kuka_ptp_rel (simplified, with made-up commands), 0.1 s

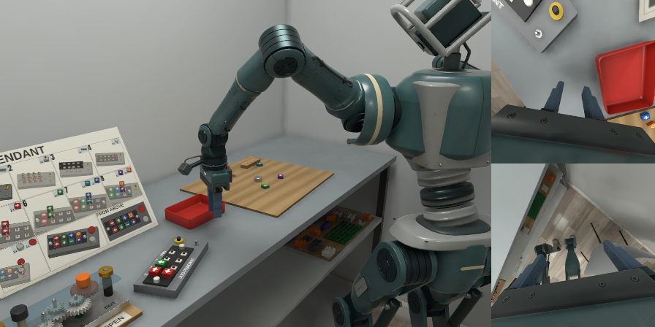R joints 74 52 -55 125 95 -114 71, 358 -212 205, 0 0 -100, 0 -100 0, 110. L joints 39 134 -91 113 -67 44 71, 92 593 69, -1 0 -100, 98 20 -1, 35. Torso joints 379. Base. Camera -919 695 549, 93 -17 -33, -18 -98 0

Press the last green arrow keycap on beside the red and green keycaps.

R: PTP_REL {A1 -0.01, A2 0.01, A3 -0.01, A4 -0.08, A5 -0.02, A6 0.01, A7 -0.09}
L: PTP_REL {A1 -0.98, A2 -1.14, A3 2.98, A4 2.38, A5 -2.49, A6 0.12, A7 0.57}
